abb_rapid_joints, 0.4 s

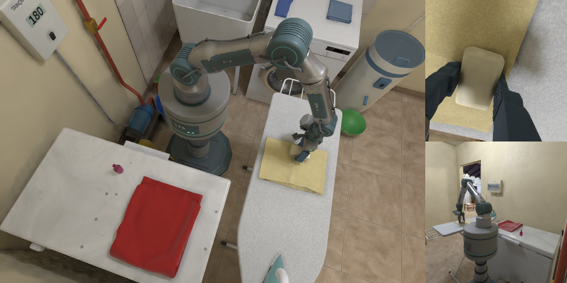R joints -84 48 98 1 34 -9, 90 567 60, -1 -1 -100, -100 -4 1, 56. Torso joints 280. Camera 620 270 1092, -38 -10 -92, -31 95 2
MoveAbsJ [-83.8,47.8,98.3,0.7,34.3,-8.9], vmax, fine, tool0;
g_MoveTo 55.7;
Set_torso [279.7];

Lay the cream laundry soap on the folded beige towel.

MoveAbsJ [-83.8,48.1,98.4,0.5,33.8,-8.7], vmax, fine, tool0;
g_MoveTo 46.2;
